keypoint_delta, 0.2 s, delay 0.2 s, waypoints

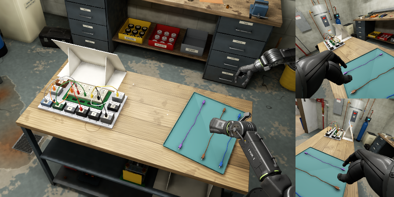R 532 948 991, -22 90 -37, -86 0 51, 14, tips 13 21 104, 13 58 106, 5 37 62, -8 34 56, -18 33 50. L 358 947 696, 21 91 37, 86 0 -50, 14, tips 13 -21 105, 13 -58 105, 5 -37 63, -8 -34 55, -18 -33 50. Base. Camera 1214, 3 74 67, 100 -5 0

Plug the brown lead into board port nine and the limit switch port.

R500499498504501499496501504t499500500i500501499m500500500r500500500l500500500 L500500499504500498496500503t501500500i500500500m500501499r500500500l501500499 B511468522
